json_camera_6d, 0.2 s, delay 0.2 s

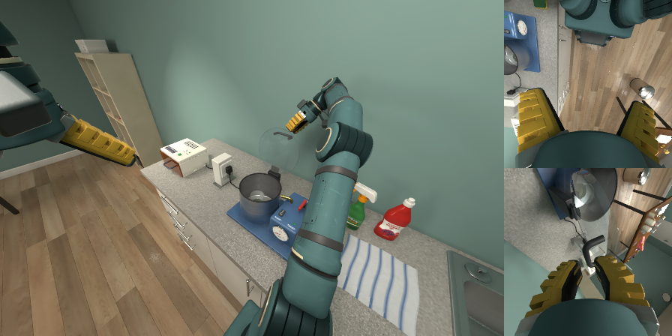R 170 -165 703, -66 61 44, -56 -1 -83, 21. L -212 20 192, 0 80 60, -65 45 -61, 87. Camera 676, 0 -80 -60
{"right": {"position": [0.170, -0.165, 0.703], "rotation": [0.498, 0.795, -0.346, -0.563, -0.007, -0.826], "gripper": 0.021}, "left": {"position": [-0.212, 0.020, 0.192], "rotation": [0.760, 0.387, -0.522, -0.650, 0.453, -0.610], "gripper": 0.087}}

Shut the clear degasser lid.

{"right": {"position": [0.168, -0.163, 0.704], "rotation": [0.497, 0.795, -0.346, -0.564, -0.007, -0.826], "gripper": 0.020}, "left": {"position": [-0.212, 0.021, 0.192], "rotation": [0.760, 0.388, -0.522, -0.650, 0.453, -0.610], "gripper": 0.087}}
